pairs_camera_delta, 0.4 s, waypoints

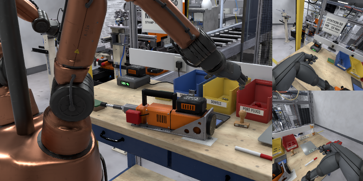R 261 -35 960, 2 38 92, 99 11 -7, 81, tips 13 -10 103, 18 89 104, 3 90 105, -11 90 102. L -212 -208 1387, 89 44 12, 10 8 -99, 81, tips 13 10 103, 18 -89 104, 3 -89 105, -11 -90 102. Camera 619, -4 -94 -33

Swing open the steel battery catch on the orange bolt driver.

R: position x=+1 y=+40 z=+14 | L: position x=+2 y=+41 z=+13
